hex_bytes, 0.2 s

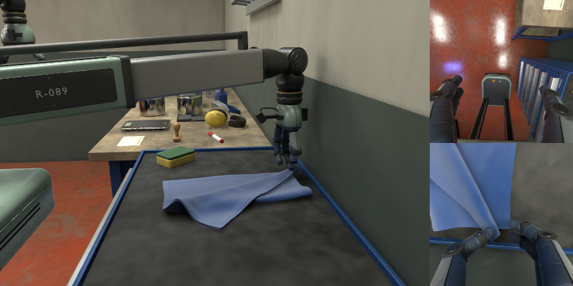R 176 293 817, 1 100 0, -20 0 98, 24, tips 0 -22 146, 12 20 147, -12 20 146. L -564 93 1037, 0 100 0, 100 0 4, 126, tips 0 75 145, 12 -74 147, -12 -74 147. Camera 335, 0 29 96, 100 2 0

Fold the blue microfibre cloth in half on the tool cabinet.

94471471C81980D6BDCE9800800800800800800800800800800800800800800800000800800800800800800800800800
